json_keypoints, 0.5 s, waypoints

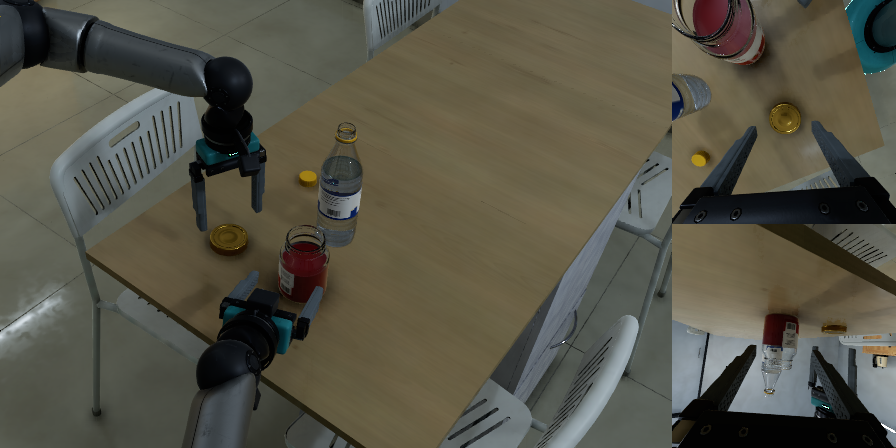R 394 229 74, 36 85 -38, -92 39 0, 80. L 327 396 64, 0 0 -100, -92 -40 0, 80. Camera 301 -448 837, 16 71 -68, 99 -15 8
{"right": {"points": [350.2, 127.1, 120.2, 439.6, 209.8, 74.6, 347.5, 248.7, 74.3]}, "left": {"points": [326.8, 396.1, 183.7, 281.4, 376.1, 63.6, 373.3, 415.6, 63.9]}}

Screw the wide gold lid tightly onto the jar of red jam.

{"right": {"points": [384.0, 184.8, 98.5, 472.5, 269.2, 54.4, 379.9, 306.9, 54.0]}, "left": {"points": [324.9, 396.9, 143.0, 280.1, 375.7, 22.8, 370.9, 417.6, 23.1]}}
